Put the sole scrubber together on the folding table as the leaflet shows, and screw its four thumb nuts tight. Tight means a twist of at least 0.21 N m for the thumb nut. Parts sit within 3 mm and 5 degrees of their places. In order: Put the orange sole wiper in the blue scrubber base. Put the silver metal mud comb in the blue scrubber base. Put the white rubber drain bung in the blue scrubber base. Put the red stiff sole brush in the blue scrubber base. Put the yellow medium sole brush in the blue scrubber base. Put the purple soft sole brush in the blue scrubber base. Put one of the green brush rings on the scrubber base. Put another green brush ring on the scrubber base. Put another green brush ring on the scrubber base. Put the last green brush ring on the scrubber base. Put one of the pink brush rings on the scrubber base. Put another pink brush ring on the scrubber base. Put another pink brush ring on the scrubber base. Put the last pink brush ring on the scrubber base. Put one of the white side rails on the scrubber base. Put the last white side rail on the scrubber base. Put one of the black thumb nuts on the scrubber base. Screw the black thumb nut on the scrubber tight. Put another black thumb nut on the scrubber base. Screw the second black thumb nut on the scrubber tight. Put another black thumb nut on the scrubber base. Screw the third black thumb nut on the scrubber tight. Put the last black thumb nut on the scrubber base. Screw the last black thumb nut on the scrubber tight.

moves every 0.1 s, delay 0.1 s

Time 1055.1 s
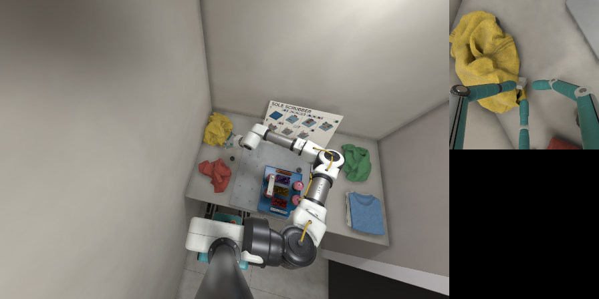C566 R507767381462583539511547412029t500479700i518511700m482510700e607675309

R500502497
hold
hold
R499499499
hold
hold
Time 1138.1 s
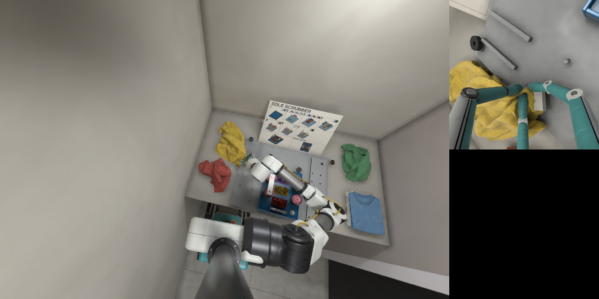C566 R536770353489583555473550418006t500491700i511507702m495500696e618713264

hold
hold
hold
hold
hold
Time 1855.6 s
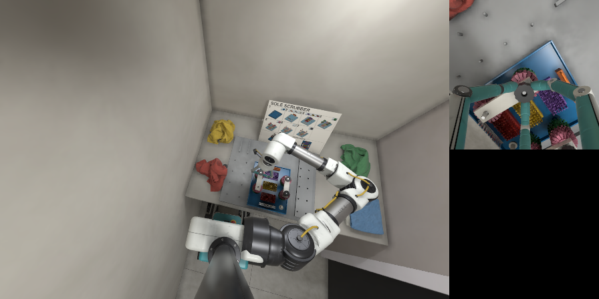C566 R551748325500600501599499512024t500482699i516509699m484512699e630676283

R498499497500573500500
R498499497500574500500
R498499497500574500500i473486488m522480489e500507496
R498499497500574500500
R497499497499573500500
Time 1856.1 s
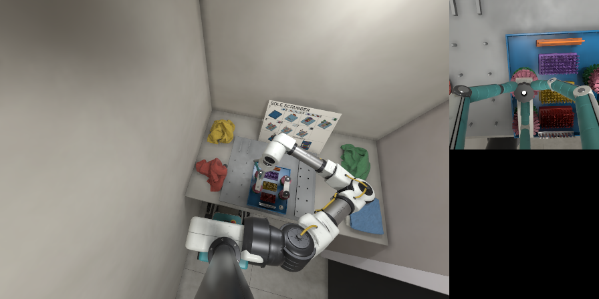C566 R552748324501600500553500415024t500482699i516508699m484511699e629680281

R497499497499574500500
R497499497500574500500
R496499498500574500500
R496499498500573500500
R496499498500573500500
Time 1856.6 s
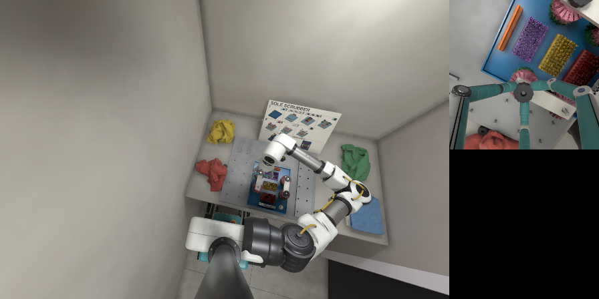C566 R552748323500600499464500407024t500481699i516508699m484510699e628684281

R496499498500574500500i474486489m522481490
R497499499500574500500
R497499499500574500500e498510494
R497499500500573500500
R497499500500570500500
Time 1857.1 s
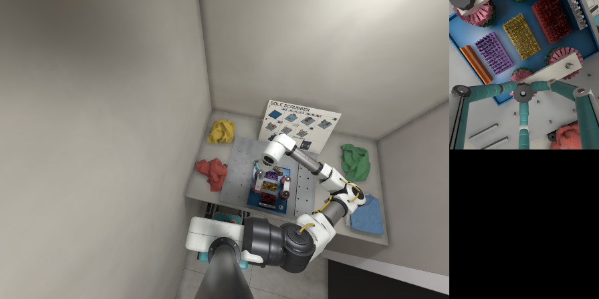C566 R551748322500600500400500493024t500481699i515508699m483510699e625690280

R498499500500551500500
R498499500500529500500
Ri476485490m523481489
Rt500520494i480487492m519483492
Rt500517495i484489494m516485494
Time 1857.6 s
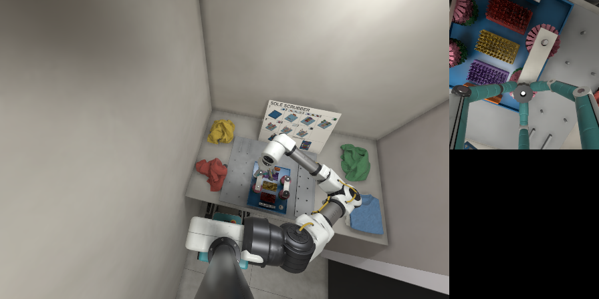C566 R550748322499600500407500537024t500481699i515508699m483509699e624693279

hold
Rt500509497i492495497m508493497
Rt500501500i499500500m501500500
Rt500499500i501501500m500501500
Rt500499500i501501500m499501500
Rt500499500i501501500m498501500
Rt500498500i502501500m498501500
Rt500492500i507504500m493504500
Rt500491499i508505500
Rt500494499
Rt500499500
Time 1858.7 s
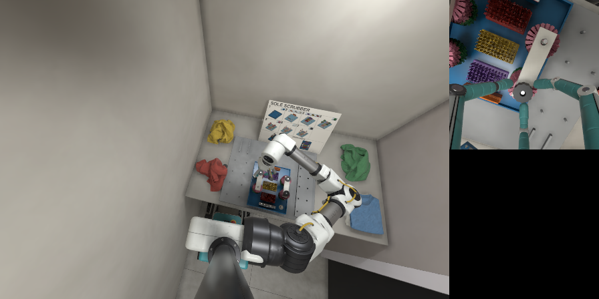C566 R550748323499600500407500537043t500471700i523513699m475514700e625693279

R499499499500488500500
R499498499500466500500
R499498499500445500500
R500498499500433500500
R500499498500428500500
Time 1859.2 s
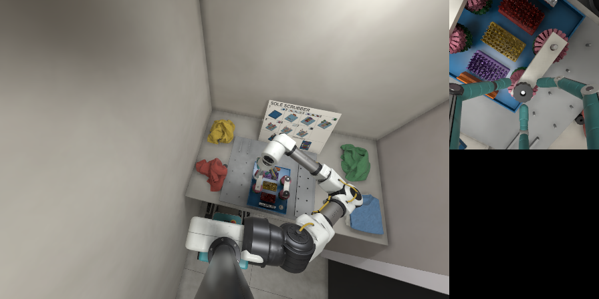C566 R551748322499600499400499500047t500470700i525515699m474515700e626690280

R500499499500427500500
R500499499500426500500
R499499500500426500500e507484500
R499499499500426500500
R499499499500426500500
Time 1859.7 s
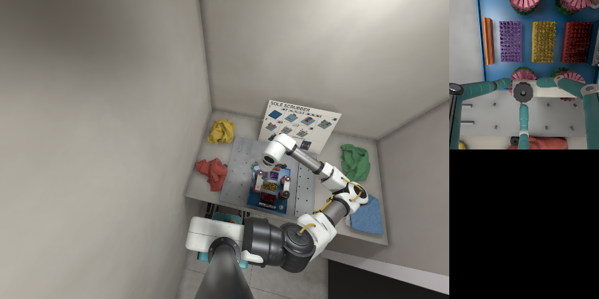C566 R553748323500600499448499415047t500470700i525515699m474515700e628685281

R499499499500426500500
R499499500500426500500
R499499500500426500500
R499499500500426500500
R499499500500426500500
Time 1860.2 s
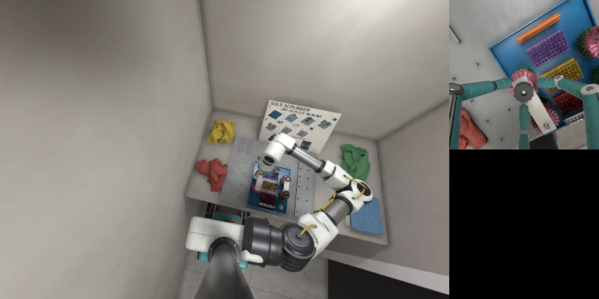C566 R553749324501600499537499407047t500470700i525515699m474515700e628682282

R498499500500426500500
R498499500500426500500
R499498500500426500500e504487500
R499498499500426500500
R499498499500426500500
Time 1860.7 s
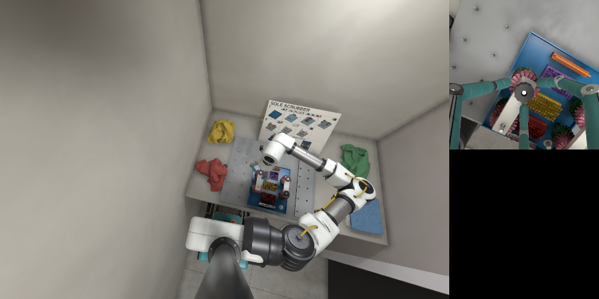C566 R551749325501600500599499484047t500470700i525515699m474515700e629678283

R498499498500426500500
R498499499500426500500
R499499499500426500500
R499499499500426500500
R499498500500426500500
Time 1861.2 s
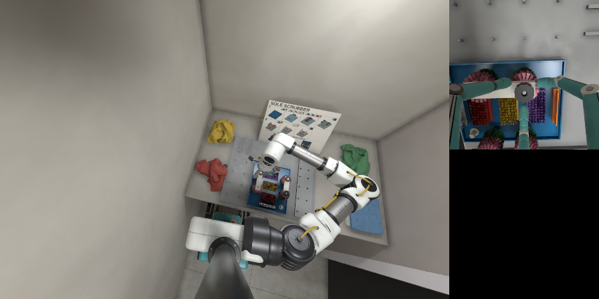C566 R550748325500600501556499583047t500470700i525515699m474515700e630674284

R498499499500426500500
R498498500500426500500e502489501
R498499499500426499500
R499499499500439499500
R499499499500461500500
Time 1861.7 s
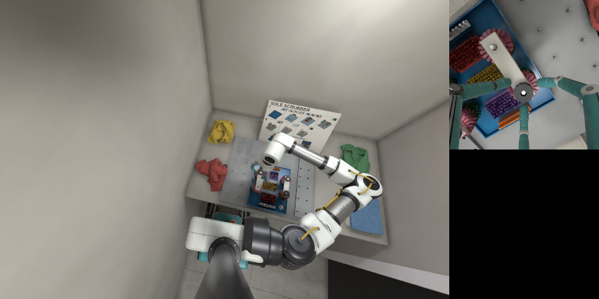C566 R550748323499600501458499591047t500470700i525515699m474515700e630670285

R499498499500481500500
hold
hold
hold
Rt500503500i498499501m503499500
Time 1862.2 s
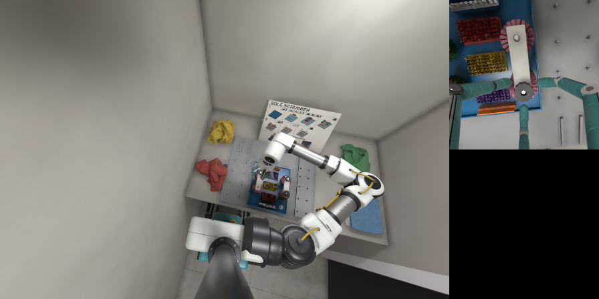C566 R550748323499600501437499577047t500470700i525515699m474515700e630670285

Rt500509500i493496501m508496500
Rt500513500i490494500m511494500
Rt500513500i489493500m511494500
Rt500504499i494497498m505497498
Rt500509496i489494495m512493495
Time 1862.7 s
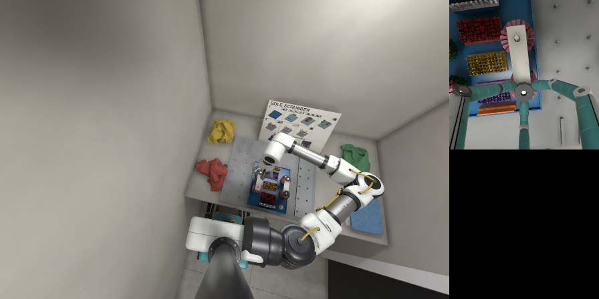C566 R550748323499600501437499577027t500481701i517510700m483510701e630670285

Rt500516493i480489491m520488491
Rt500519493i477487490m524486490
hold
Ri477487490m524485489
R498498500500504500500t500519493i476487490
R499498500500523500500
R499498500500545500500
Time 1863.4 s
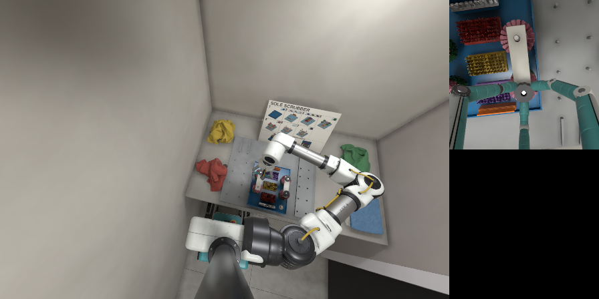C566 R550748323499600501439499579024t500482699i516508699m484510699e630670285

R499498500500562500500
R499498500500570500500
R499498500500573500500i475489490m523484490
R499498500500574500500
R499498499500574500500e501505496
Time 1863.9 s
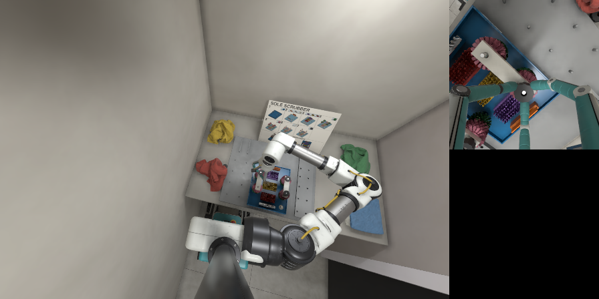C566 R550748324500600501520499598024t500482698i516508699m484510699e630673284

R499498499500574500500
R499498499500574500500
R499498499500574500500t500518494i475490490m523483490
R499498498500574500500
R499498498500574500500
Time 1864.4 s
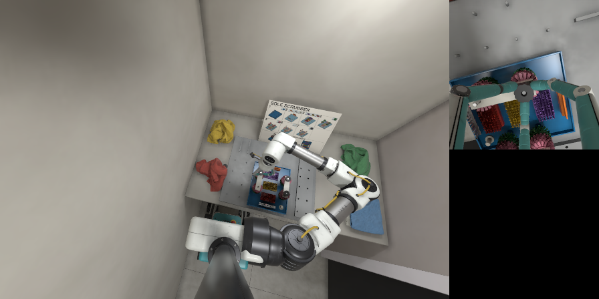C566 R551748325500600501590500543024t500482698i516508699m484510699e630675283

R499498498500574500500
R498498499500570499500i474491490m522482490
R498498499500551499500
R498498499500529500500
Ri473492490m521480490
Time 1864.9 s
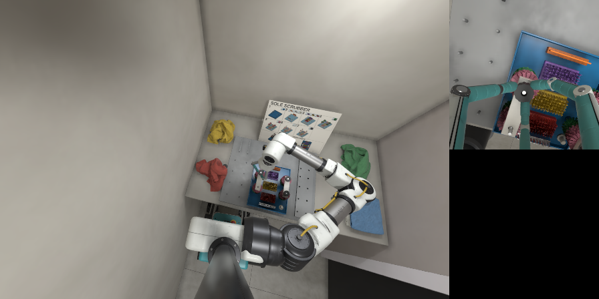C566 R552748325501600500584499446024t500482698i517508699m485511699e629679282

R498498498500504500500
hold
Ri472493490
Rm520479490
R498498499500513500500
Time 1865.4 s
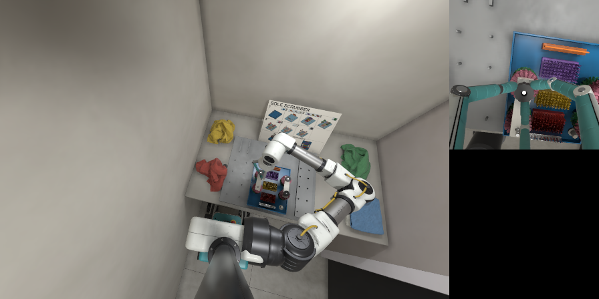C566 R552748325501600500581499441024t500482698i517508699m485511699e629679282

R498498498500535500500e501500496
R498498498500543500500i471494489m520479489
R498498498500534500500
hold
hold
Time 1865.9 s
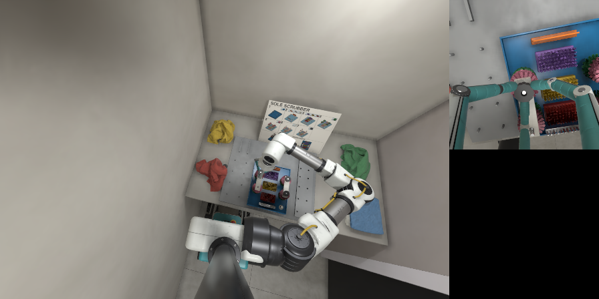C566 R552748325501600499553499415024t500482698i517508699m484510699e628681282

hold
hold
R497498499500524500500i470496489m520478489
R497498499500543500500
R497498499500543500500
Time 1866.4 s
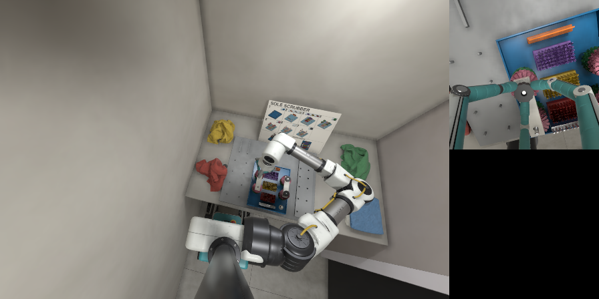C566 R552748324501600499547499412024t500482698i517508699m484510699e628681282

hold
Rm519477489
hold
Ri469497489m519476489
hold
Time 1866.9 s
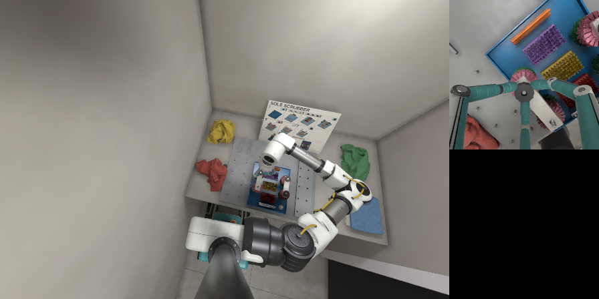C566 R552748324501600499512499401024t500482698i517508699m485511699e628683282

Rt500509497i485497495m510488495
Rt500501500i500499500m501500500
Rt500499500i501500500m499500500
Rt500498500i500501500m498500500
R499498499500501500500t500498500i500502500m497500500
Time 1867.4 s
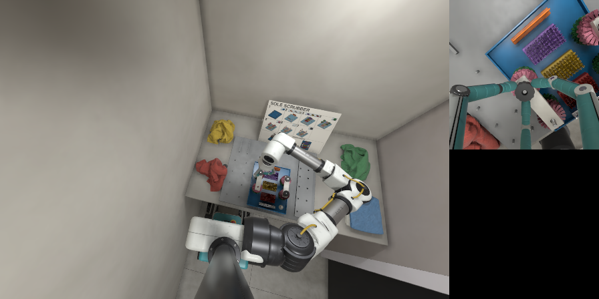C566 R552748324500600499511499401029t500480699i521508699m484512699e628683282

Rt500498500i500502500m497501500
Rt500493500i505506499m492503500
Rt500492500i506507499
Ri505505500m494502500
Rt500497501i501502501
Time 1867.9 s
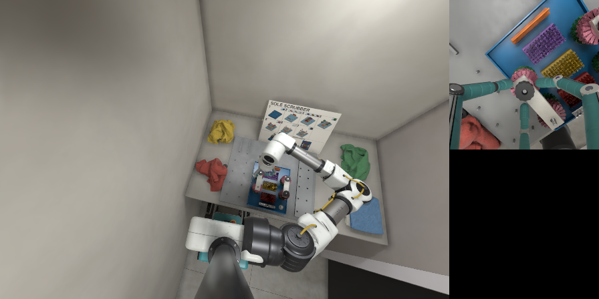C566 R552748324500600499511499401044t500472699i526514699m476514699e628683282

hold
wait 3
R499492499
R498485498
R498474498
R498469499
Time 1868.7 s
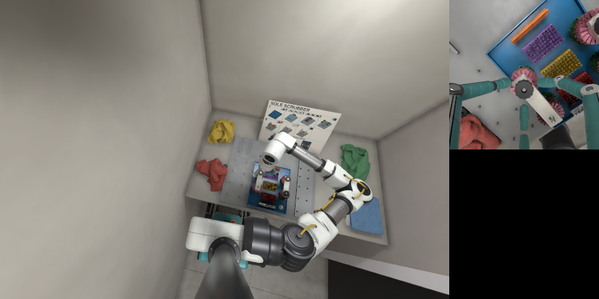C566 R552745324500600499511499401047t500470700i526515700m474515699e628681282

R499474499
hold
hold
hold
hold
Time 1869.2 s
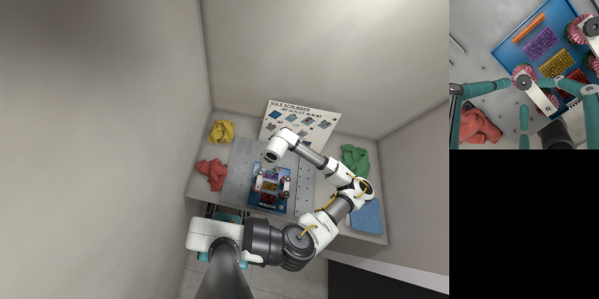C566 R552738324500600499511499401047t500470700i526515700m474515699e628679284

R494499503500497499500t500503500i497498500m502499501
R488499506500494499500t500506500i496497500m504498501
R481499510499490498500i496497500m504498500
R475498513498487498500t500505500i495497500m505497500
R470498515498484497500t500506500i495498500m505497500e477492535
R467499517498482497500i495498500e475486538
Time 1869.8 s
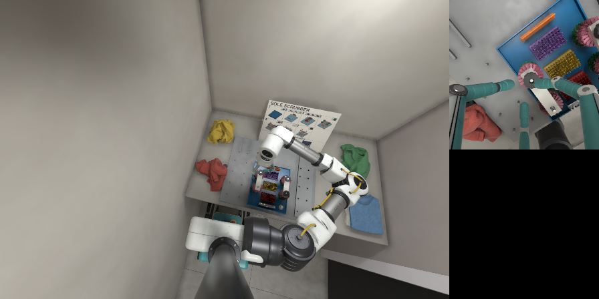C566 R548738327502600498519498402036t500476700i521512700m479513700e624680290

R465499518498480497500t500505500i495498500m505497500e473478540
R464499519497480497500t500505500i496497500m505497500e470481538
R465499520497480497500t500505500i496497500m505497500
R464501521497480497500t500505500i496497500m505497500e465485534
R464507523496481496500t500505500i496498500m505497500e461484534
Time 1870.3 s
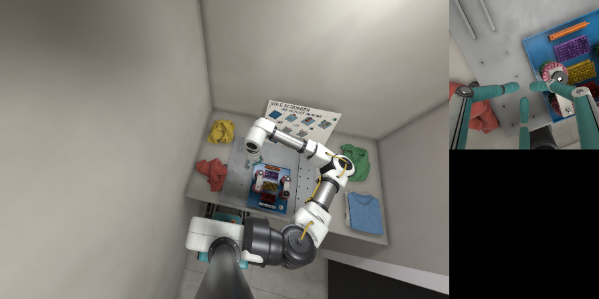C566 R534738335508600495547492412017t500486700i513507700m487508700e608673309

R463512526495481496500t500505500i495498500m505497500
R463519527494482495500t500505500i496498500m505497500
R464524528493483494500t500505500i496497500m505497500
R465527528493484494500t500505500i496497500m505497500
R465528529493484493500t500505500i496497500
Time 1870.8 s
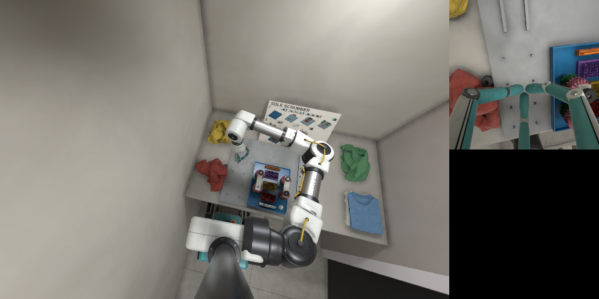C566 R522744345515598490565482426002t500493700i507504700m494504700e593672320

R464528528493484494500t500502499i498499499m502498499
R464528528493484494500t500512495i486492494m515491493
R464529527493484494500t500525488i469482483m532481482
R466530525494485494500t500538480i455474470m546473468
R472532521495487495500t500540478i453473467m548471465
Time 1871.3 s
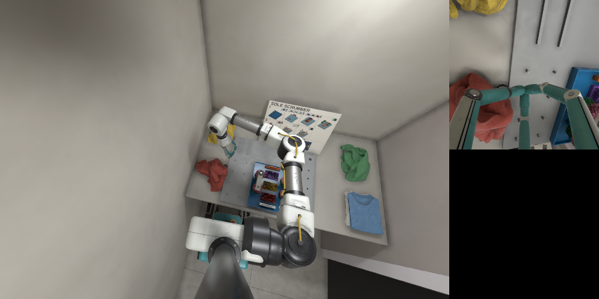C566 R507757357528594483578467447000t500496699i504503699m497503700e562675329

R480533515497491496500i453473467
R489532509499494498500m547470465
R495529504
R499522501t500537480i452473466
R500517499
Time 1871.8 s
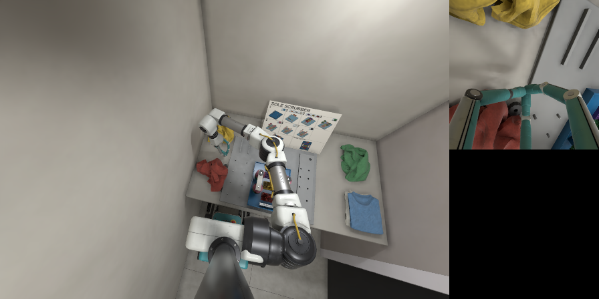C566 R502770363534592482582461458000t500499698i505502699m499505699e550680328

R500510498
Rt500506498i482500493m503485495
Rt500474514i526525521m458509525
hold
hold
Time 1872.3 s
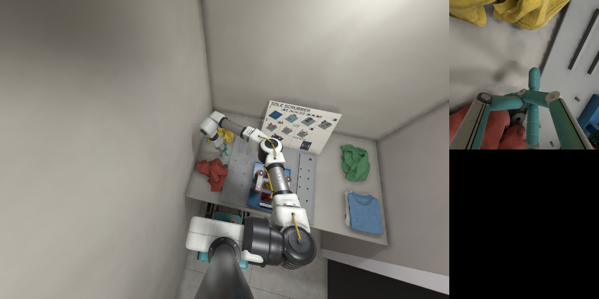C566 R502774362534592482582462458045t500521688i481477685m536495681e550681328

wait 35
Rt500491502i501514501m482499504
hold
hold
hold
hold
hold
hold
hold
hold
R500501499
R501503498501500501500
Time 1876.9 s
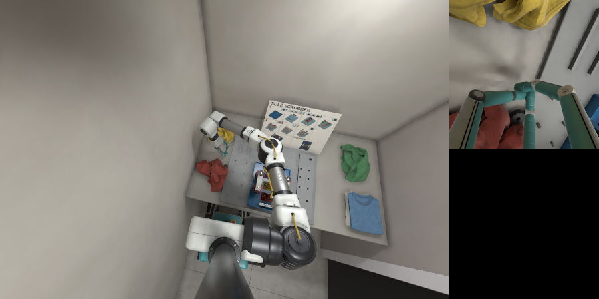C566 R502774362534592483582462457009t500505696i502488695m515503693e550682328

R503506497501500502500
R504508497502500503500
R504509496501500503500
R504509496501500503500
R504508497501500502500
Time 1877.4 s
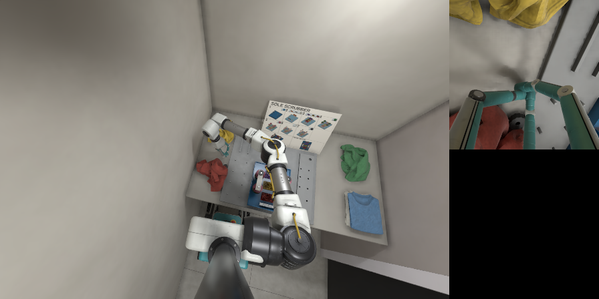C566 R504777362531594484583465457009t500505696i502488695m515503693e554683327

R503506497
R503504498
R502502498
hold
hold
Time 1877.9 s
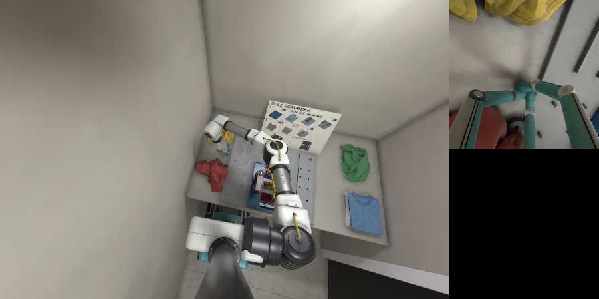C566 R505779361530594485584467457009t500505696i502488695m515502692e556684327

hold
R503500497
R505500496
hold
hold
hold
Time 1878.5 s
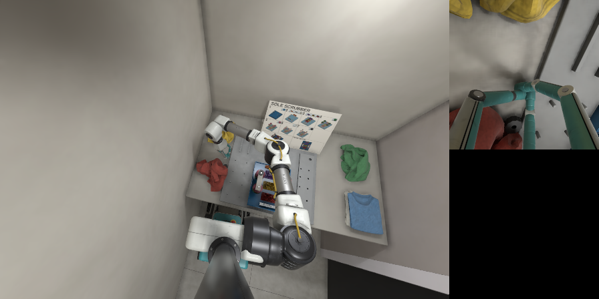C566 R506779361530594485584467457009t500505696i502488695m515502692e558684327

hold
R503501498
R505501497
R505501497
hold
hold
